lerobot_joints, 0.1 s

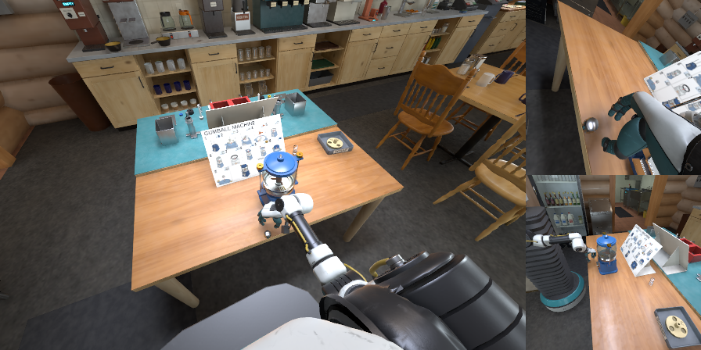R joints 4 12 85 40 -64 -50, 433 -240 54, 0 0 -100, 74 67 0, 40, tips 15 19 124, 24 75 126, 6 75 125, -10 40 66, -21 39 59. Torso joints 459. Base. Head -25 48. Camera 62 -37 839, 61 -28 -74, -42 -91 0
{"j1.pos": 4.4, "j2.pos": 12.4, "j3.pos": 84.9, "j4.pos": 39.7, "j5.pos": -63.6, "j6.pos": -50.0, "grip.pos": 42, "thumb_x.pos": 14.7, "thumb_y.pos": 19.4, "thumb_z.pos": 123.9, "index_x.pos": 24.0, "index_y.pos": 74.8, "index_z.pos": 125.7, "middle_x.pos": 5.7, "middle_y.pos": 74.8, "middle_z.pos": 124.9, "ring_x.pos": -9.6, "ring_y.pos": 40.3, "ring_z.pos": 65.6, "little_x.pos": -21.2, "little_y.pos": 38.9, "little_z.pos": 59.2, "t1.pos": 458.9, "forward.pos": 0.0, "left.pos": 0.0, "turn_left.pos": 0.0, "pan.pos": -24.9, "tilt.pos": 48.0}

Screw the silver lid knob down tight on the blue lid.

{"j1.pos": 3.5, "j2.pos": 11.9, "j3.pos": 85.1, "j4.pos": 39.5, "j5.pos": -62.9, "j6.pos": -50.3, "grip.pos": 44, "thumb_x.pos": 14.7, "thumb_y.pos": 17.4, "thumb_z.pos": 124.9, "index_x.pos": 24.0, "index_y.pos": 75.8, "index_z.pos": 125.7, "middle_x.pos": 6.8, "middle_y.pos": 76.8, "middle_z.pos": 125.9, "ring_x.pos": -9.6, "ring_y.pos": 40.4, "ring_z.pos": 65.8, "little_x.pos": -21.0, "little_y.pos": 39.0, "little_z.pos": 58.5, "t1.pos": 458.9, "forward.pos": 0.0, "left.pos": 0.0, "turn_left.pos": 0.0, "pan.pos": -24.8, "tilt.pos": 48.1}
